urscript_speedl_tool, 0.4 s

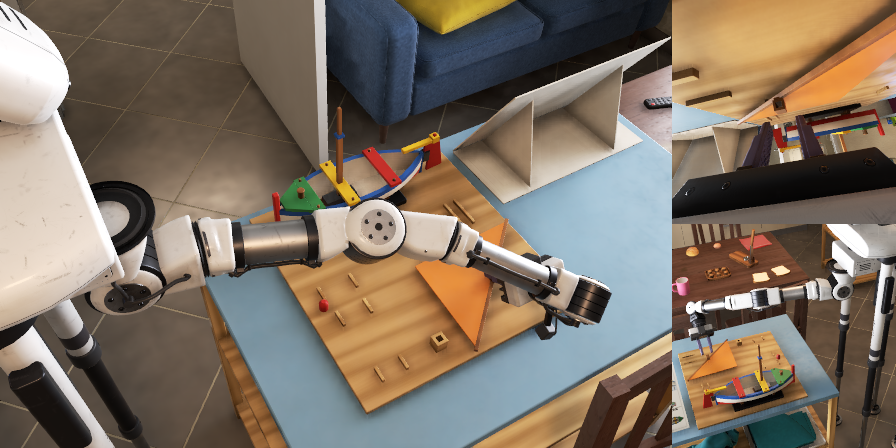R 302 1001 757, -39 57 72, -88 0 -48, 33. Base. Camera 1073, 0 76 66, 100 1 0

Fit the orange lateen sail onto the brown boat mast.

speedl(in_tool([0.039, -0.001, 0.028, 0.00, 0.00, 0.00]), a=5)
rq_move(178)
set_base([0.000, 0.000, 0.000])
